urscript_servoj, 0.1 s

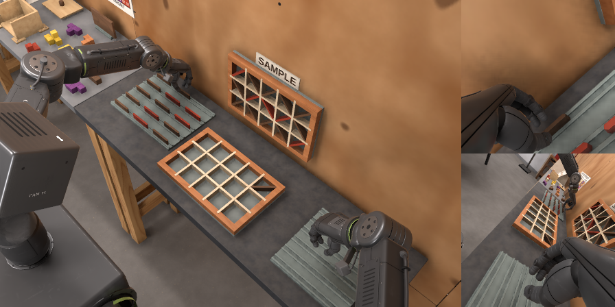R joints 96 65 -97 96 122 -65 -57, 500 -252 131, 0 0 -100, 17 99 0, 14, tips 13 26 104, 20 53 105, 5 53 105, -9 33 55, -17 33 50. L joints 92 50 -112 59 95 -36 11, 670 409 41, 0 0 -100, -100 0 0, 15, tips 13 -26 104, 20 -53 105, 5 -53 105, -8 -34 55, -18 -33 50. Torso joints 705. Base. Camera 41 -435 995, 45 45 -78, 71 -70 0
servoj([1.6676, 1.1258, -1.6877, 1.6682, 2.1375, -1.1372, -0.9878]) # right
rq_move(211) # right
set_thumb([0.013, 0.026, 0.104]) # right
set_index([0.020, 0.053, 0.105]) # right
set_middle([0.005, 0.053, 0.105]) # right
set_ring([-0.009, 0.033, 0.055]) # right
set_little([-0.017, 0.033, 0.050]) # right
servoj([1.5981, 0.8670, -1.9582, 1.0214, 1.6638, -0.6309, 0.1878]) # left
rq_move(209) # left
set_thumb([0.013, -0.026, 0.104]) # left
set_index([0.020, -0.053, 0.105]) # left
set_middle([0.005, -0.053, 0.105]) # left
set_ring([-0.008, -0.034, 0.055]) # left
set_little([-0.018, -0.033, 0.050]) # left
set_torso([0.705])
set_base([0.000, 0.000, 0.0000])

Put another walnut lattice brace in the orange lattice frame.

rq_move(210) # right
set_index([0.019, 0.052, 0.105]) # right
set_little([-0.018, 0.033, 0.050]) # right
servoj([1.6003, 0.8686, -1.9610, 1.0279, 1.6582, -0.6298, 0.1958]) # left
rq_move(208) # left
set_thumb([0.012, -0.025, 0.105]) # left
set_ring([-0.009, -0.034, 0.055]) # left
set_base([0.000, 0.000, 0.0004])
